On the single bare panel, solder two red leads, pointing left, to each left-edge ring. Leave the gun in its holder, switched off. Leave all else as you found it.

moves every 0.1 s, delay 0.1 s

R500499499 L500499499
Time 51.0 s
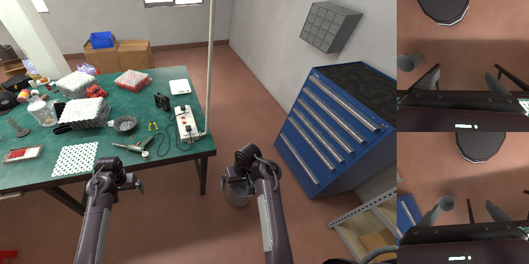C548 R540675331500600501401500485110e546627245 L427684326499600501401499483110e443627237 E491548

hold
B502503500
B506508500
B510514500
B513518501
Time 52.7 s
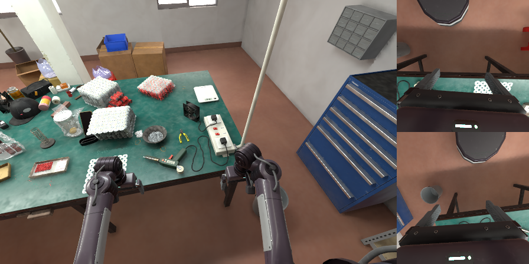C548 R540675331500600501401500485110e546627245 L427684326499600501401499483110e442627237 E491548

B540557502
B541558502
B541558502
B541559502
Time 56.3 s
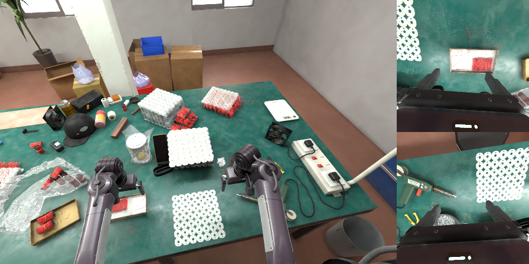C548 R540677331500600501401500485110e547627244 L427686326499600501401499483110e443627237 E491548

R500512499e496518503 L500512498e500519502
R500504499 L500504499
hold
hold
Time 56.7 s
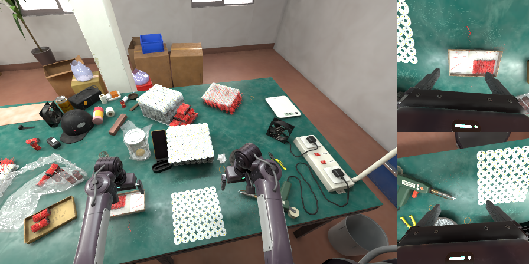C548 R540674331500600501401500485110e546627245 L427684325499600501401499483110e443627237 E491548

hold
hold
E502501
E518509
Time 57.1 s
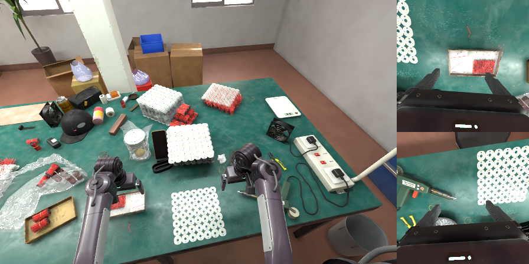C548 R540675331500600501401500485110e546627245 L427684325499600501401499483110e443627237 E491548

E545523
E569535
E576538
E559529
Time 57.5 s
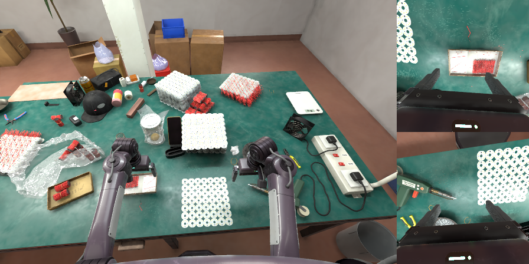C553 R556673325500600501400500500110e548626239 L443682337499600501400499499110e445625247 E500552

R500499499
hold
hold
hold
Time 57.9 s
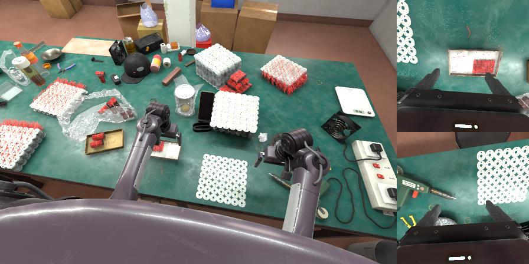C558 R573671314500600501402500520110e549624230 L465680348499600501402499519110e449623259 E512558

hold
hold
hold
hold
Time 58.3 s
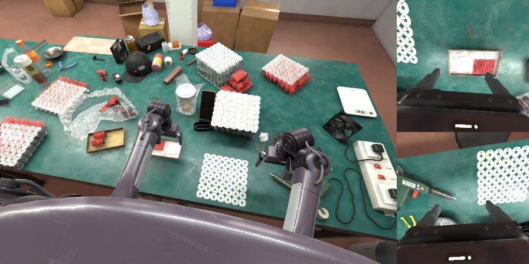C558 R574671313500600501402500521110e549624230 L466680348499600501402499519110e449623259 E512558

hold
hold
hold
hold
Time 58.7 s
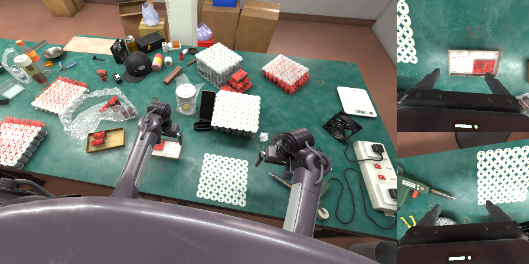C558 R574671313500600501402500521110e549624230 L466680348499600501402499519110e449623259 E512558

hold
hold
hold
hold
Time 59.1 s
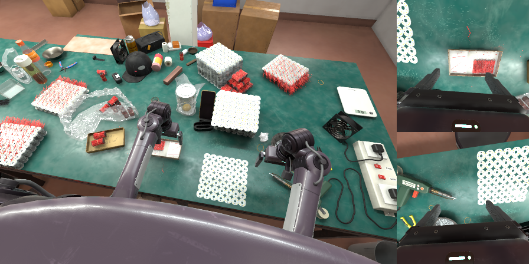C558 R574671313500600501402500521110e549624230 L466680348499600501402499519110e449623259 E512558

hold
hold
hold
hold
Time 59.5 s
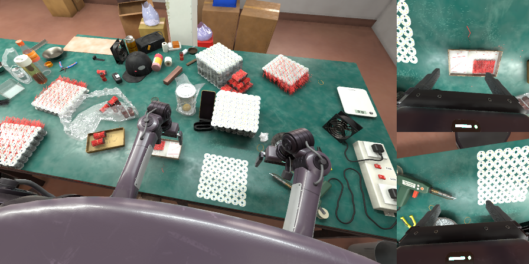C558 R574671313500600501402500521110e549624230 L466680348499600501402499519110e449623259 E512558

hold
hold
hold
hold
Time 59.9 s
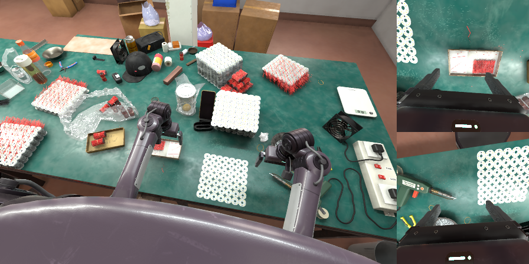C558 R574671313500600501402500521110e549624230 L466680348499600501402499519110e449623259 E512558

hold
hold
hold
hold
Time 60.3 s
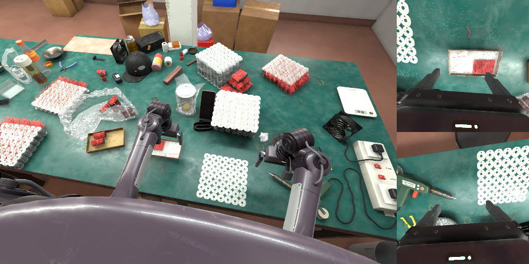C558 R574671313500600501402500521110e549624230 L466680348499600501402499519110e449623259 E512558

hold
hold
hold
hold
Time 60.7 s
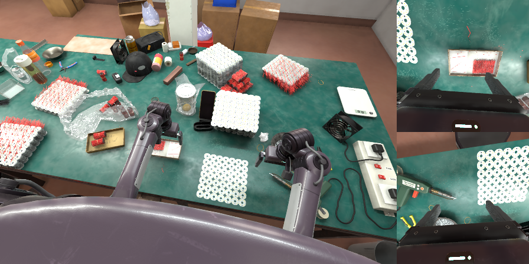C558 R574671313500600501402500521110e549624230 L466680348499600501402499519110e449623259 E512558

L497506502499499493460e511498508
L493513505498498487460
L491515506497498484460
L490516506497498484500
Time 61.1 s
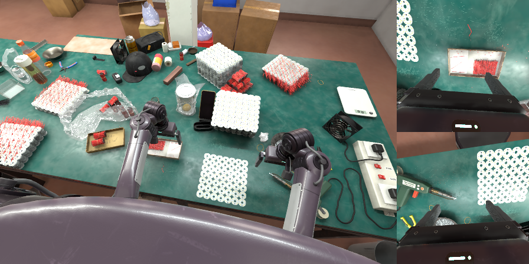C558 R574671313500600501402500521110e549624230 L464684349509600499402509518110e453623262 E512558

L491517505498497485500
L490517504498497485460
L490516505498498485460
L491514506498498486471
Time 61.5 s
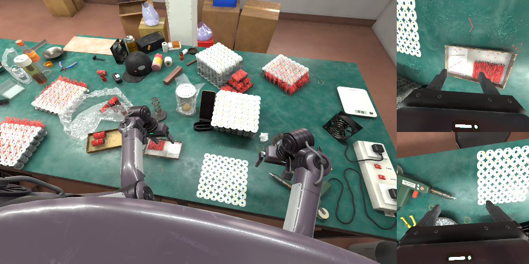C558 R574671313500600501402500521110e549624230 L460692352534594496407534513069e459620271 E512558

L495512503499498492500
L498510500500499498500
L501507498
L501505499
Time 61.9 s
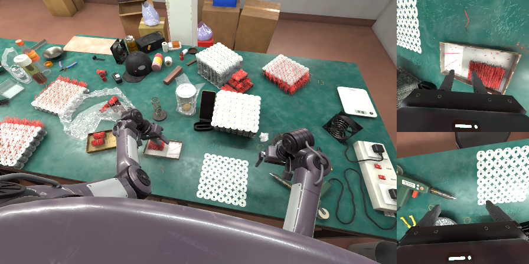C558 R574671313500600501402500521110e549624230 L458698353547588495412547510040e456617278 E512558

L500505499
L500505499
L505505498
L509504497
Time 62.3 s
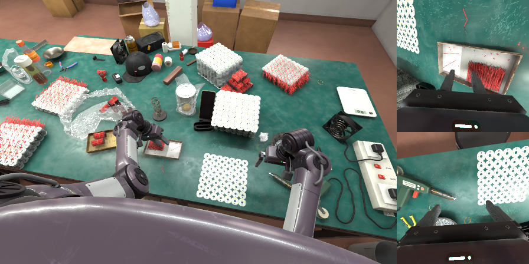C558 R574671314500600501402500521110e549624231 L458699354546589495412546511038e454617280 E512558

L513504497
L515504496
L515504495
L514504495
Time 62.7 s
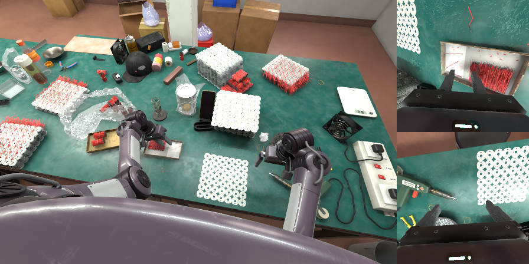C558 R574671314500600501402500521110e549624231 L462699354545589495412546511039e456617278 E512558

L513504496
L512502497
L512502497
L512501496
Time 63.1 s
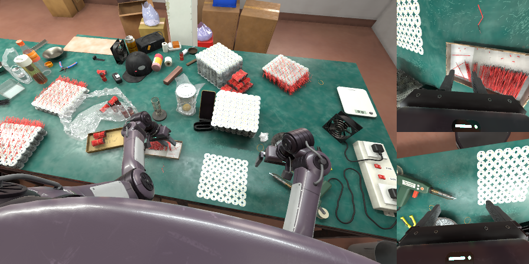C558 R574671313500600501402500521110e549624230 L468700353545589495412546510040e459618276 E512558

L509497496
L504492497500500500506
L497492502501500506500
L494495505501500512500
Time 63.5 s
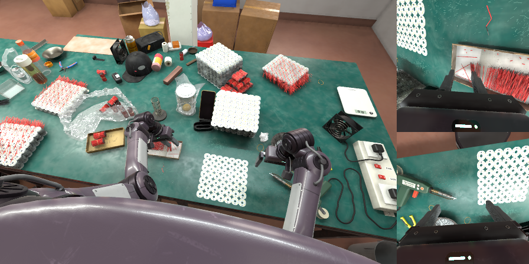C558 R574671313500600501402500521110e549624230 L470698352545589495412545510040e461618274 E512558

L494497506502500515500
L495498507503500516500
L495498506502500515500
L493498506502500515500
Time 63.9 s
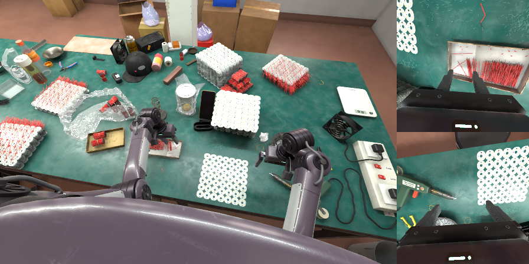C558 R574671313500600501402500521110e549624230 L468697355525597498404525511046e456620271 E512558

L493497506503500515500
L493497505502500514500
L496498503501500509500
hold
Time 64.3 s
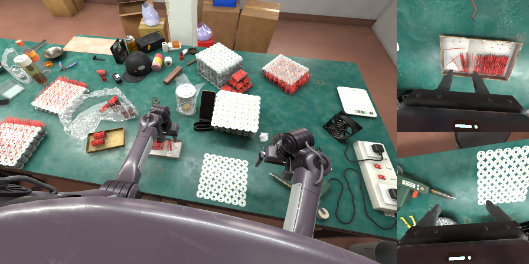C558 R574671313500600501402500521110e549624230 L465697358502600500401502512046e449620272 E512558

hold
hold
hold
hold
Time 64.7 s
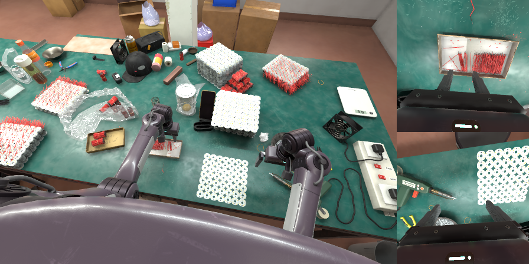C558 R574671313500600501402500521110e549624230 L464696358500600501401500512046e448620272 E512558

L500499498
hold
hold
hold
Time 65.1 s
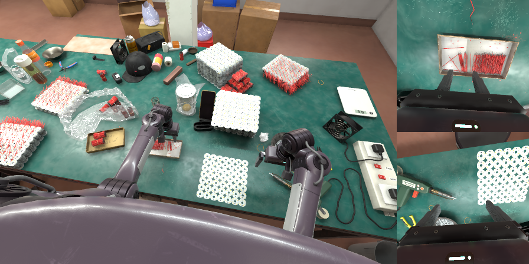C558 R574671313500600501402500521110e549624230 L464696358500600501401500512046e448620272 E512558

L491499497501500508494
L481499495502500516500
L477500493503500518500
L477500493503500517504
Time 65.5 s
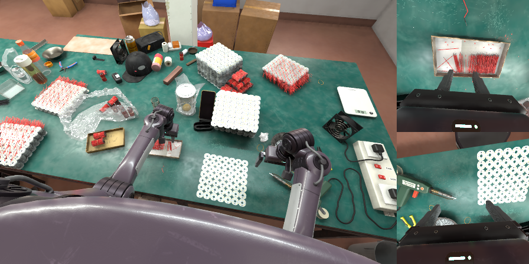C558 R574671313500600501402500521110e548624230 L460696357488599502401487511046e444620272 E512558

L477499493502500517500
L480499493502500517500
L488504495501500510500
L496509498500500503500
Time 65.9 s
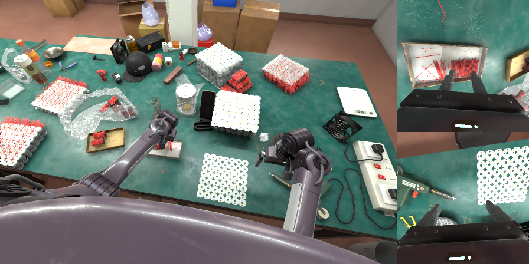C558 R574671313500600501402500521110e549624230 L451696355462592506408461511040e434618274 E512558

L501507499
L501504499
L500503499
L501503499
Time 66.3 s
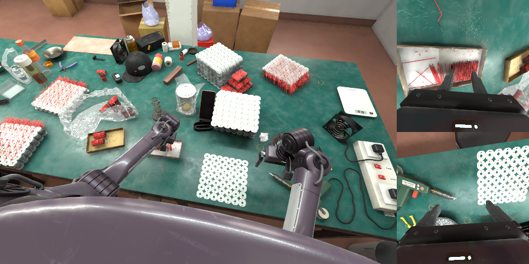C558 R574671313500600501402500521110e549624230 L450700354459591506409459510040e434618275 E512558

L505501498
L510501498
L512501498
L512499499
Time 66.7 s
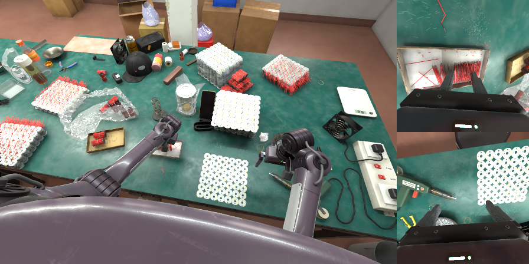C558 R574671313500600501402500521110e549624230 L452701354459591506409459510039e436618276 E512558

L506494499
L501489499500500499494
L504492500499500492500
L511497501498500485500
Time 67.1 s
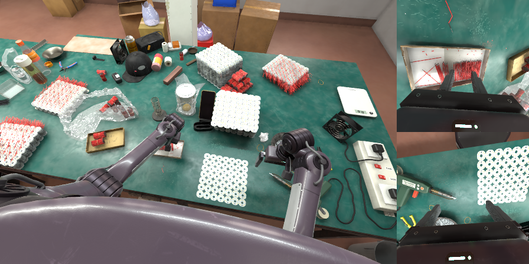C558 R574671313500600501402500521110e548624230 L454698354460591506409460510040e436618276 E512558

L514499501498500483500
L515499502498500483500
L516499501498500482500
L514499500498500483500
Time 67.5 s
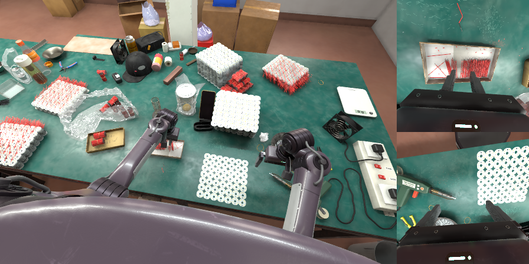C558 R574671313500600501402500521110e549624230 L460698355484599503402483511034e442620271 E512558

L508499500499500490500
hold
hold
L500499499
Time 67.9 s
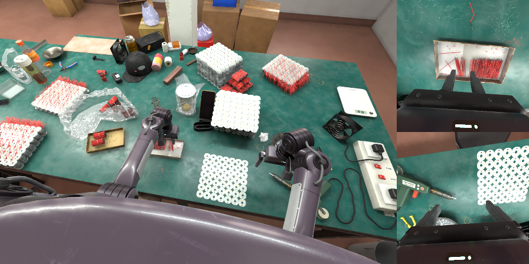C558 R574671313500600501402500521110e549624230 L464698355500600501401500512034e448621269 E512558

hold
hold
hold
L502504494500497500495
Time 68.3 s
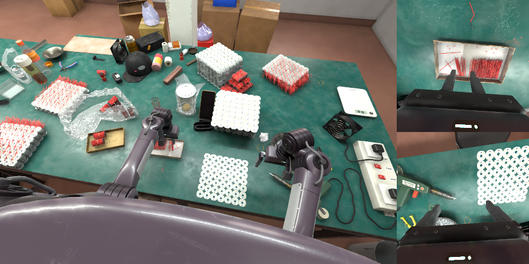C558 R574671313500600501402500521110e549624230 L464698355500600501401500512034e448621269 E512558

L505509489500495500500
L504511491500496500500
L501510497500499500505
L500507500
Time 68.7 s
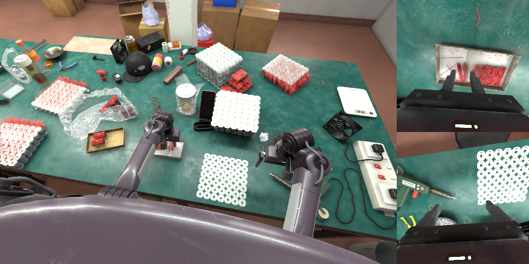C558 R574671313500600501402500521110e549624230 L466701353500600501400500506034e448622268 E512558

L500505499
hold
hold
hold
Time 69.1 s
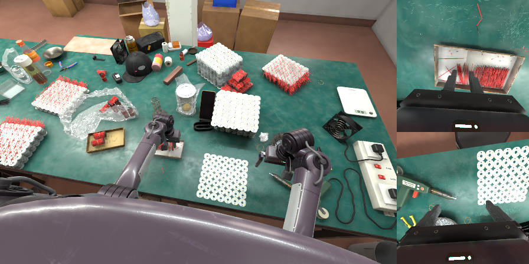C558 R574671313500600501402500521110e549624230 L466703353500600501400500507029e448621269 E512558

L500502498500500500494
hold
hold
hold
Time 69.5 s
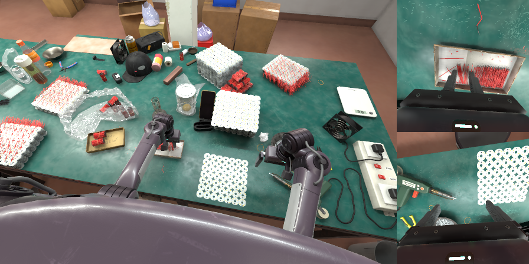C558 R574671313500600501402500521110e549624231 L466703353500600501400500507029e448621269 E512558

hold
L499502499500500501495
hold
hold
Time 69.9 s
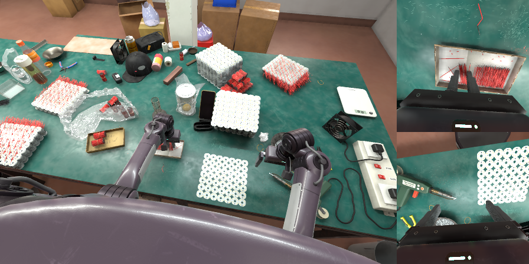C558 R574671313500600501402500521110e549624231 L466703353500600501400500507018e448621269 E512558

L499502498499500501494
hold
L499502498500500500496
hold
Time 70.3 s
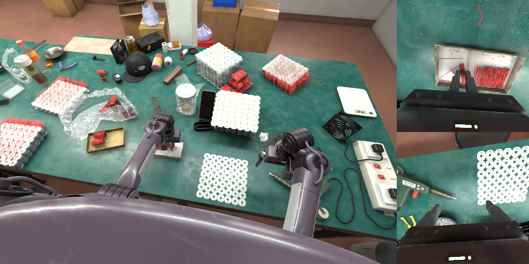C558 R574671313500600501402500521110e549624231 L466703353500600501400500507012e448621269 E512558

hold
L500503498500500500497
hold
hold
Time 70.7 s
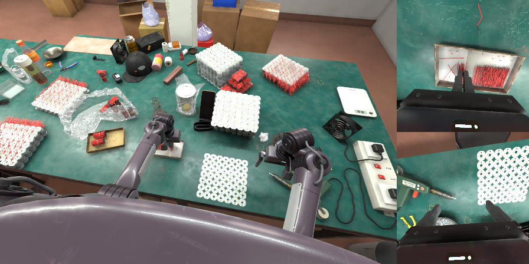C558 R574671313500600501402500521110e549624231 L466703353500600502400500507002e448621269 E512558

hold
L499503498499500501497
hold
L499503498500500500500
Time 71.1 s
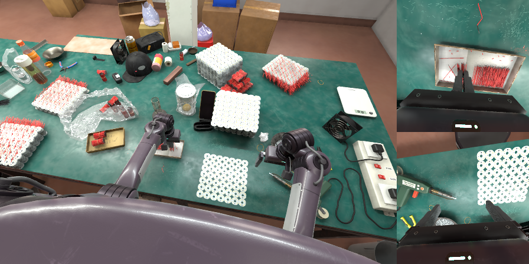C558 R574671314500600501402500521110e549624231 L466703353500600501400499507002e448621269 E512558

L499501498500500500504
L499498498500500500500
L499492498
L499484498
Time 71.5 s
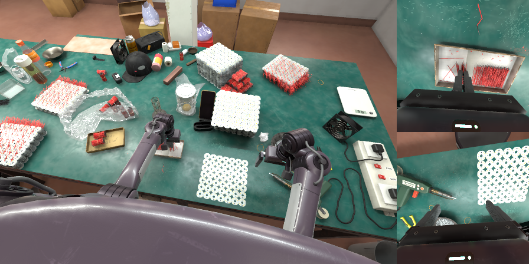C558 R574671313500600501402500521110e549624230 L466703353499600501400499507002e448621268 E512558

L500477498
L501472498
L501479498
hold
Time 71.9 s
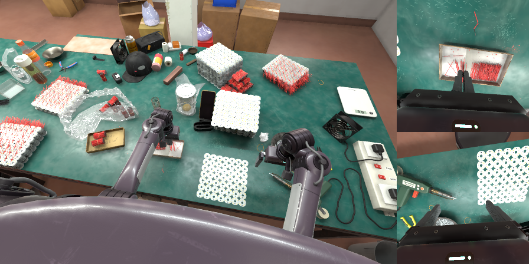C558 R574671313500600501402500521110e549624230 L466694352500600501400500507003e448622265 E512558

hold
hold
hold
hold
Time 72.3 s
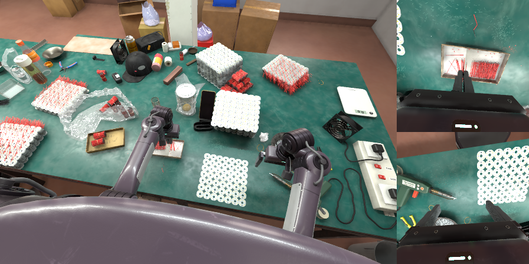C558 R574671313500600501402500521110e549624230 L466692352500600501400499507002e449622265 E512558

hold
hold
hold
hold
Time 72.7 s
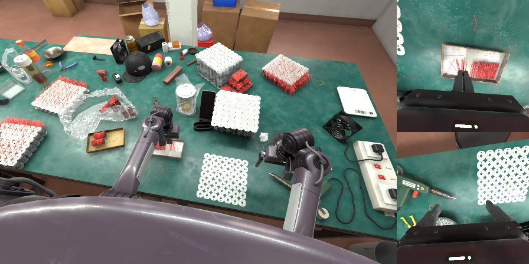C558 R574671313500600501402500521110e549624230 L466692352500600501400499507002e449622265 E512558

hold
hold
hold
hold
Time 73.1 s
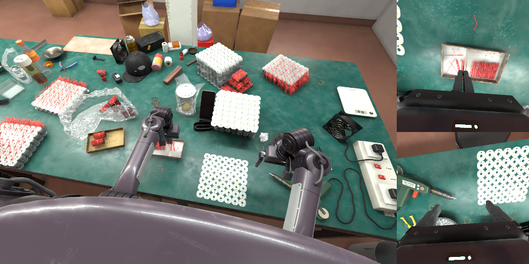C558 R574671313500600501402500521110e549624230 L466692352500600501400499507002e449622265 E512558

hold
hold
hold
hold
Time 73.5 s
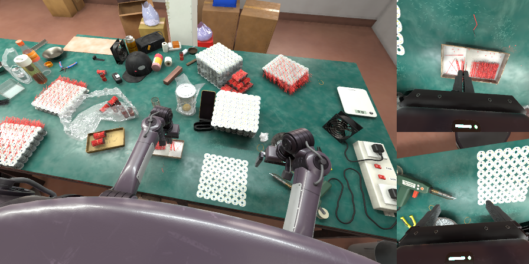C558 R574671313500600501402500521110e549624230 L466692352500600501400499507002e449622265 E512558

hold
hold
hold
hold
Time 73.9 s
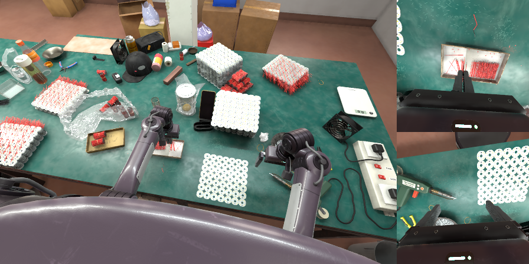C558 R574671313500600501402500521110e549624230 L466692352500600501400499507002e449622265 E512558

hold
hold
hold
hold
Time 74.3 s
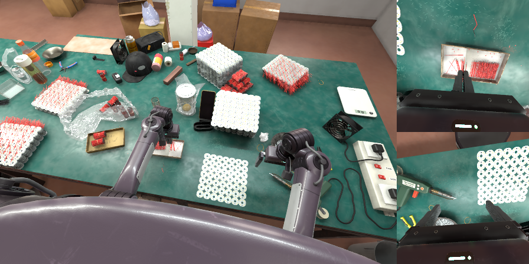C558 R574671313500600501402500521110e549624230 L466692352500600501400499507002e449622265 E512558

L499515499
L498530499
L498526499
L499515499501500500514
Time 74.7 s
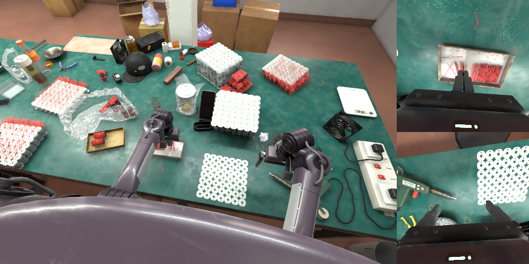C558 R574671313500600501402500521110e549624230 L465699352499600501400499507002e448622267 E512558

L500506499501500500510
L500501499500500500500
hold
hold
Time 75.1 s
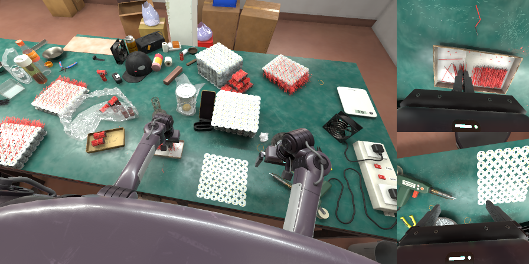C558 R574671313500600501402500521110e549624230 L465703353499600501400499507002e448622268 E512558

hold
L500499499
hold
L500499499500500500518
